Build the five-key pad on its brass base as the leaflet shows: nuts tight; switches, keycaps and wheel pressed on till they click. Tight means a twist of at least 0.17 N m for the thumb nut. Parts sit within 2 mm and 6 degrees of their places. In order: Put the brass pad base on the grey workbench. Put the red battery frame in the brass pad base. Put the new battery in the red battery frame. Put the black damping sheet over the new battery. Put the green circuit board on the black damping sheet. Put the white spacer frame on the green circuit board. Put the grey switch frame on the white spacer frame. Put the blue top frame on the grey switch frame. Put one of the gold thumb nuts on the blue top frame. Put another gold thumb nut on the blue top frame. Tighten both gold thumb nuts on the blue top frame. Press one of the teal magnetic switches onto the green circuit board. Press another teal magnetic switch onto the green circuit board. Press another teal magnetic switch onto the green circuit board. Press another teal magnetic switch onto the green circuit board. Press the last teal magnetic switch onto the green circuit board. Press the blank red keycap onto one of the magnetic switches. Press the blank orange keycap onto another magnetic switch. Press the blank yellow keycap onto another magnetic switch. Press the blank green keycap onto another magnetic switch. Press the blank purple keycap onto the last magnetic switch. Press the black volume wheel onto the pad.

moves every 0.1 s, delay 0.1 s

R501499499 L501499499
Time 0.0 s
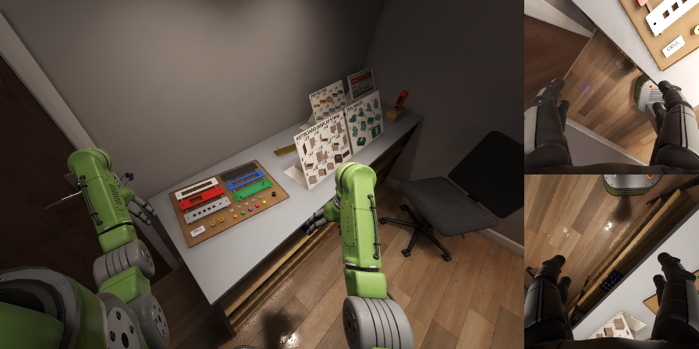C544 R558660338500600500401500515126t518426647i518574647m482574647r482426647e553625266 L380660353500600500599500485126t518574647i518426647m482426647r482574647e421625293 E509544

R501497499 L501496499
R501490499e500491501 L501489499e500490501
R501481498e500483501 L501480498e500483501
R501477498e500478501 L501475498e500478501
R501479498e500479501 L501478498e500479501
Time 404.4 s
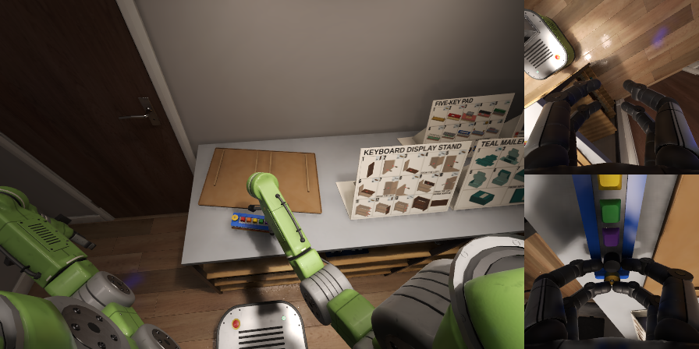C553 R517687328529596497511500599023t518481630i518520630m482509631r482491631e537640264 L358663297500600500411500545031t518523647i518477647m482476646r482523646e420622255 E494552

Rt500498500i500504501m500511500r500489500
Rt500501499i500499500
Ri500496500
hold
hold
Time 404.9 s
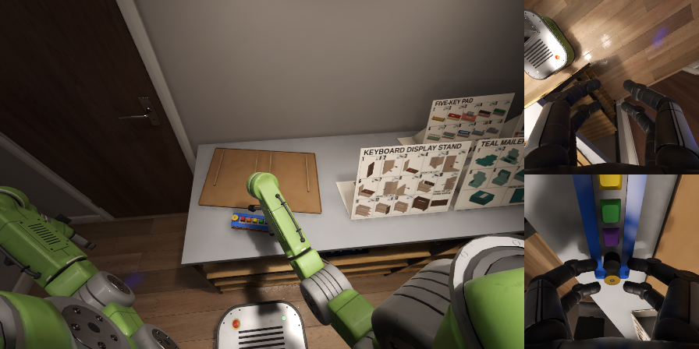C553 R517687328529596497511500599035t518476631i518527631m482524631r482476631e537640264 L358663297500600500411500545031t518523647i518477647m482476646r482523646e420622255 E494552

R501498499
R501489499
R501478499
R501470499
R501467499
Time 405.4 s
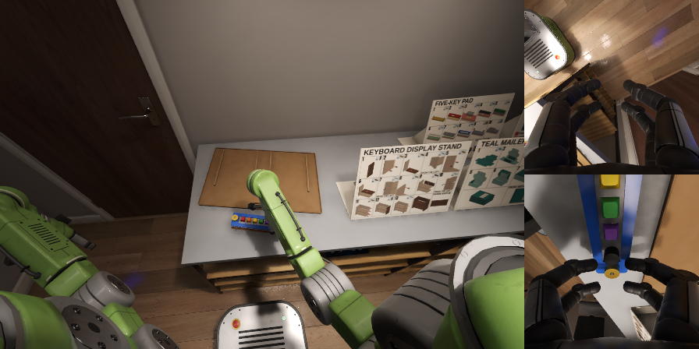C553 R517682328529596497511500599033t518476630i518524630m482524631r482476631e537637264 L358663297500600500411500545031t518523647i518477647m482476646r482523646e420622255 E494552

R501472499
R501479500
R501489500e500483500 Le500501500
hold
R501499499
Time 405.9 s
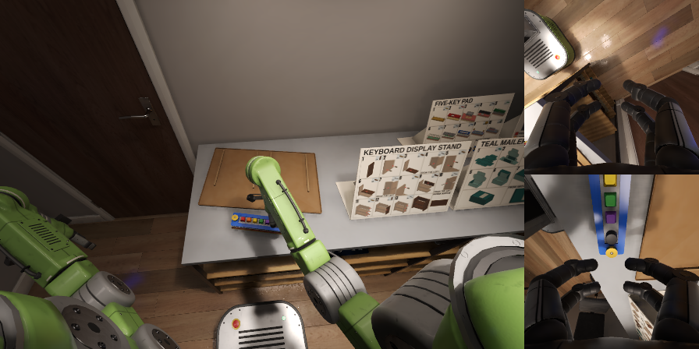C553 R517670328529596497511500599033t518476630i518524630m482524631r482476631e537625264 L358664297500600500411500545031t518523647i518477647m482476646r482523646e420623256 E494552

hold
hold
hold
hold
hold
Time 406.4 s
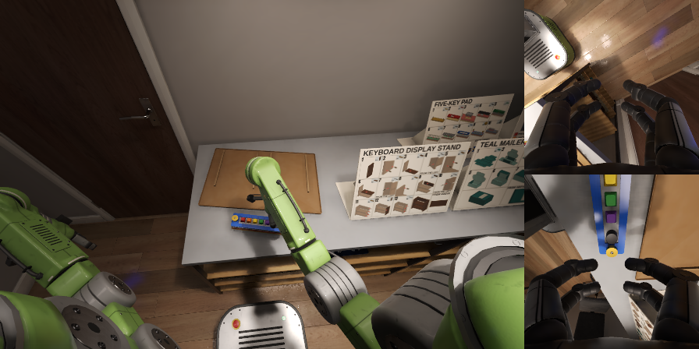C553 R517670328529596497511500599033t518476630i518524630m482524631r482476631e537625264 L358664297500600500411500545031t518523647i518477647m482476646r482523646e420623256 E494552

hold
hold
hold
hold
hold
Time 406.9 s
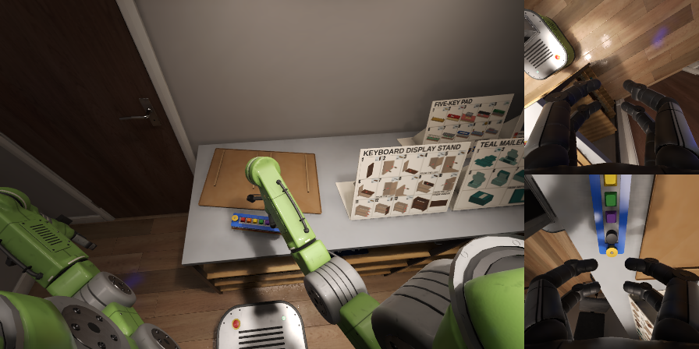C553 R517670328529596497511500599033t518476630i518524630m482524631r482476631e537625264 L358664297500600500411500545031t518523647i518477647m482476646r482523646e420623255 E494552

done
